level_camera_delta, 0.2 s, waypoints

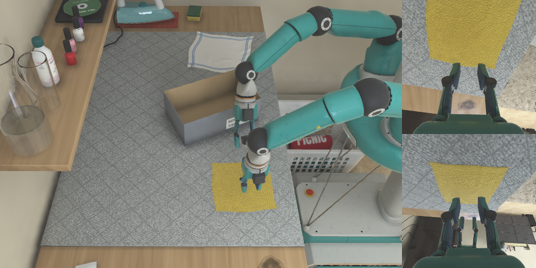R 148 1038 920, 1 89 -46, 99 7 14, 34. L 161 1057 757, -1 100 9, 98 -1 20, 33. Camera 1151, 0 74 68, 100 -1 0

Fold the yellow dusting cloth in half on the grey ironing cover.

R496544482494508494500 L491532506501515502500
